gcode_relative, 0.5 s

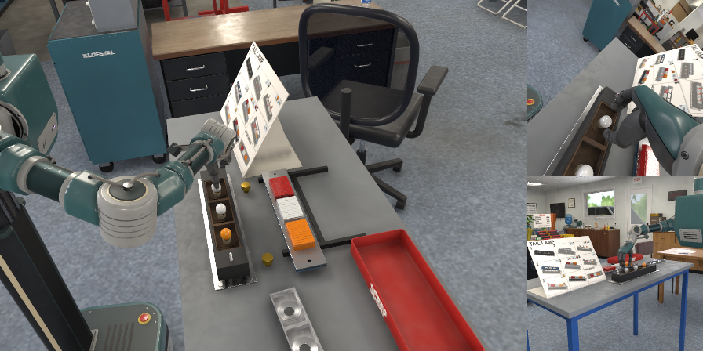R 480 58 92, 0 0 -100, -13 99 0, 42, tips 15 19 124, 23 75 125, 7 76 125, -10 40 66, -21 39 59. Base. Camera 569 -887 828, 4 78 -62, 99 -9 -5

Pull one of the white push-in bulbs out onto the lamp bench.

G91 G1 X0.2 Y-1.0 Z-24.5 A0.0 B0.0 C0.0 S41.5
